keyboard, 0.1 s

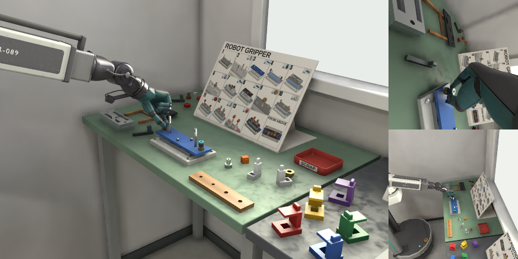R -96 469 1205, 47 87 -18, 35 1 94, 0, tips 12 34 121, 16 61 122, 7 32 70, -8 28 64, -17 31 56. Base. Camera 529, 0 38 93, 100 0 0

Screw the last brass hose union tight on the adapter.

> d1 q7
